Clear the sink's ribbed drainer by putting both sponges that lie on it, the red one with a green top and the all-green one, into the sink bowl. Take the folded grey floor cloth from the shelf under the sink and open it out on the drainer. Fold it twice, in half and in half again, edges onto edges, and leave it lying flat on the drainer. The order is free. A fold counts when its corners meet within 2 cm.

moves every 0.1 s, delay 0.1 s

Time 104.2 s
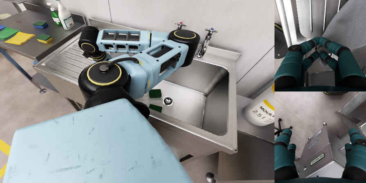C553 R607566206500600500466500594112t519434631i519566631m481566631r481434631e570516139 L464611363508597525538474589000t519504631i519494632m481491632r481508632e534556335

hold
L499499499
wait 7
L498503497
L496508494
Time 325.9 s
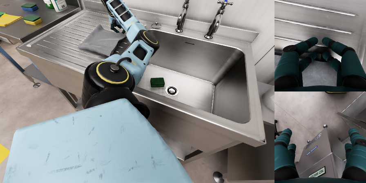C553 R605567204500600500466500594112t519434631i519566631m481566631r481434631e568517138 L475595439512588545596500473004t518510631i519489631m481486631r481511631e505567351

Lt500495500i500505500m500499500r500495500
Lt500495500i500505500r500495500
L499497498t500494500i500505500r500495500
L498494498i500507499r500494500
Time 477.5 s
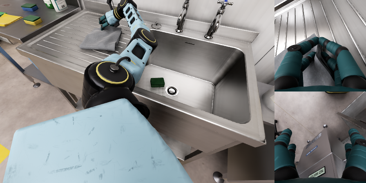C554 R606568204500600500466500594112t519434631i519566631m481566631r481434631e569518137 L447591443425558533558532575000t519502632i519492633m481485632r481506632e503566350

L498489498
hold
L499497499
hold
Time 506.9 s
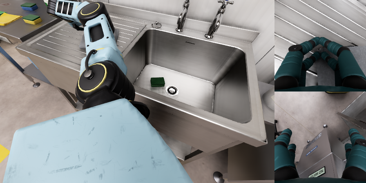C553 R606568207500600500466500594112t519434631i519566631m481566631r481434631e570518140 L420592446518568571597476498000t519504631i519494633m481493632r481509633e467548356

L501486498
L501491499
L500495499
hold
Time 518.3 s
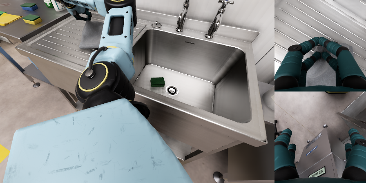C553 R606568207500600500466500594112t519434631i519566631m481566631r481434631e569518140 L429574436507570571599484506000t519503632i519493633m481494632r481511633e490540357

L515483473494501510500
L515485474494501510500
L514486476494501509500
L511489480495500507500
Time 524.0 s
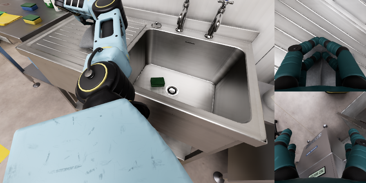C553 R606568207500600500466500594112t519434631i519566631m481566631r481434631e569518140 L431586448518566573596471503000t519503632i519493633m481495632r481511633e478544358

L499503499
L499504499502499498500
L499506498502499497500
L499506498502499497500
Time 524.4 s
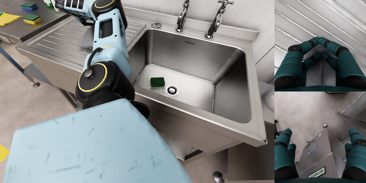C553 R606568207500600500466500594112t519434631i519566631m481566631r481434631e569518140 L430587449518565574595469503000t519503632i519493633m481495632r481511633e478544358

L499507498501499497500
L498507498501500497500
L498507498
L499507499501500498500
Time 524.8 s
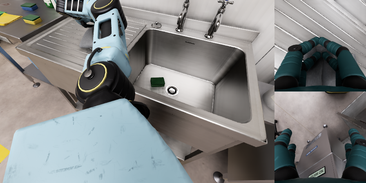C553 R606568207500600500466500594112t519434631i519566631m481566631r481434631e569518140 L430590448520563575594466503000t519503632i519493633m481495632r481511633e477545358

L500507499
L500507499
L499507499
L499507499
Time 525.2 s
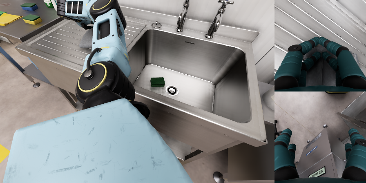C553 R606568207500600500466500594112t519434631i519566631m481566631r481434631e569518140 L430592448520562575594465503000t519503632i519493633m481495632r481511633e476545358

L499507499
L499508499
L499498499
hold
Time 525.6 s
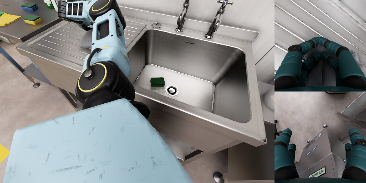C553 R606566204500600500466500594112t519434631i519566631m481566631r481434631e569516138 L431592447521562575594466503000t519503632i519493633m481495632r481511633e476544356

L499498500
hold
hold
hold
L497500500
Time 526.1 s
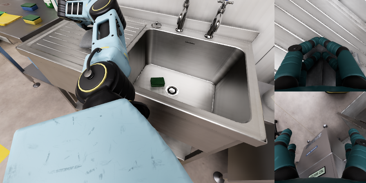C553 R606568207500600500466500594112t519434631i519566631m481566631r481434631e569518141 L430593448521563575594465503000t519503632i519493633m481495632r481511633e476546358

L495500500
L492500501
L490501501
L488501502
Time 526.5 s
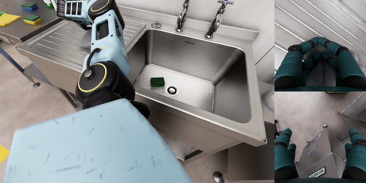C553 R606566205500600500466500594112t519434631i519566631m481566631r481434631e568516138 L429591447521563575594465503000t519503632i519493633m481495632r481511633e474545356

L487501502
L486501503
L486501503
L488501503
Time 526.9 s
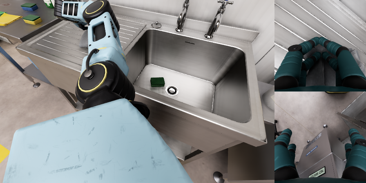C553 R606566205500600500466500594112t519434631i519566631m481566631r481434631e569516138 L426591448521563575594465503000t519503632i519493633m481495632r481511633e469546355

L490502502
L493501501
L495501500
hold
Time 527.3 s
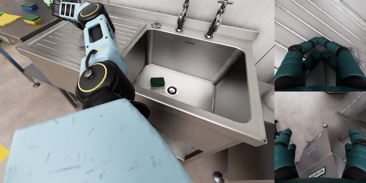C553 R606566205500600500466500594112t519434631i519566631m481566631r481434631e569516138 L424592449521563575594465503000t519503632i519493633m481495632r481511633e466548354

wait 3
L499500500
L500499500
L501497500
L501497500
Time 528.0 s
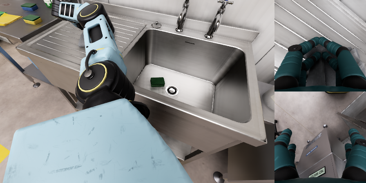C553 R606566205500600500466500594112t519434631i519566631m481566631r481434631e569516138 L424591449521563575594465503000t519503632i519493633m481495632r481511633e466548354

hold
hold
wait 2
Lt500489493i500520488m500519489r500478489
L500499499t500505498i500502495m500501496r500495495
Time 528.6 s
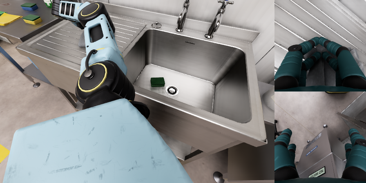C553 R606568207500600500466500594112t519434631i519566631m481566631r481434631e570518141 L423592451520563575594466503000t519503632i519493633m481494632r481511633e467549356

Lt500517499i500487498m500486498r500509498
Lt500518500i500484500m500483499r500513499
Lm500481500r500514500
Lm500484500r500507500
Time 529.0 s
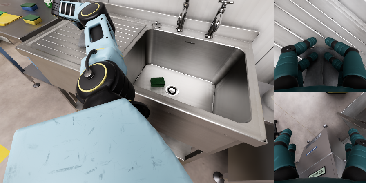C553 R606568207500600500466500594112t519434631i519566631m481566631r481434631e569518140 L424592451520562575594465503024t519521631i519480631m481483630r481521631e467549356

Lt500502500m500486501
Lt500503500i500497500m500487501r500503500
L499499500499499501500i500497500m500488502
L500496500499499503500t500504500i500496500m500487502r500505501
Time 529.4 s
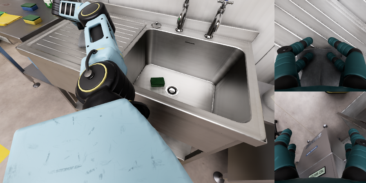C553 R606566205500600500466500594112t519434631i519566631m481566631r481434631e569516138 L424590449521563575594466503032t519524631i519476631m481475629r481524631e467547354

L501492501499498505500t500506500i500494500m500483501r500509501
L503487502499497507500t500503500i500496500m500486501
L504483503499495509500t500509500i500490500m500481500r500515500
L505479503498495510500t500504500i500495500m500488500r500510499
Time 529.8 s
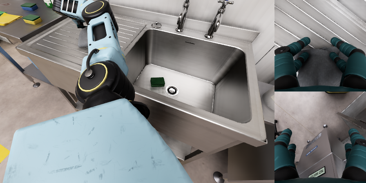C553 R606568208500600500466500594112t519434631i519566631m481566631r481434631e570518141 L424589451514565575596472507044t519530631i519470632m481461631r481533632e472547357

L506478503498495511500t500513500i500487500m500482498r500513499
L506478503498495510500m500497500r500507500
L505482502499496509500m500503500r500503500
L503487502499497507500m500507501
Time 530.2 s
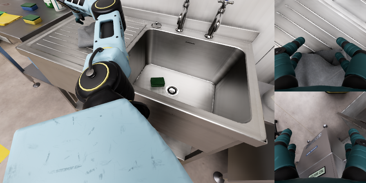C553 R606568207500600500466500594112t519434631i519566631m481566631r481434631e569518140 L426583453503567574598483512067t519542631i519459632m481451630r481543631e479545358

L501492501500498504500m500506501
hold
L500497499
hold
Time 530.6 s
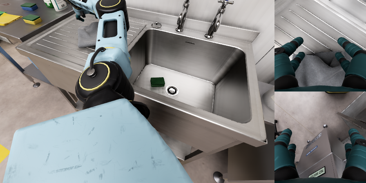C553 R606568207500600500466500594112t519434631i519566631m481566631r481434631e569518140 L426581453499568574598486514069t519543631i519458632m481457631r481543631e480545358

hold
hold
L500496496499500501500t500503500i500496500m500497500r500503500
L500493492497500502500
L502486485494500505500
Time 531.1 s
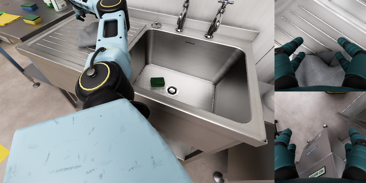C553 R606568207500600500466500594112t519434631i519566631m481566631r481434631e569518140 L426580453499568573598487514072t519544631i519456632m481456631r481544631e481545358

L505479478492500507500t500504500i500496500m500496500r500504500
L506476470489501508500
L508475463487501508500t500506500i500494500m500493500r500506500
L507480454484501505500t500505500i500494500r500506500
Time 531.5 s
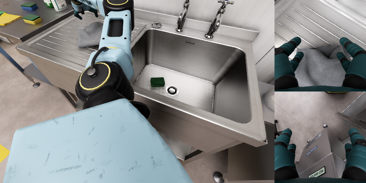C553 R606568207500600500466500594112t519434631i519566631m481566631r481434631e570518140 L428575446494574567599495514080t519549631i519452632m481452631r481548631e488543358

L507485449482500502500
L506491454484500499500
L505495464487500498500
L502498478
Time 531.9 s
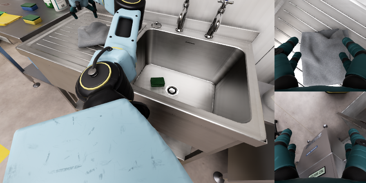C553 R606568207500600500466500594112t519434631i519566631m481566631r481434631e569518140 L430571432492584554599501514089t519553631i519447632m481448631r481553631e494541357

L501499488
hold
hold
hold
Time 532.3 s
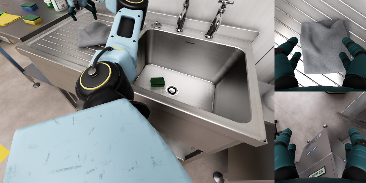C553 R606568207500600500466500594112t519434631i519566631m481566631r481434631e569518140 L430571428493586550599500514090t519553631i519447632m481448631r481553631e495541357

hold
L498500501t500499500i500502500m500503500r500497500
L497500503502500500500t500494501i500509501m500510501r500489501
L496501508504499499500t500496500i500503500m500504500r500495500
L494502512506498498500t500491499i500507499m500508499r500491499
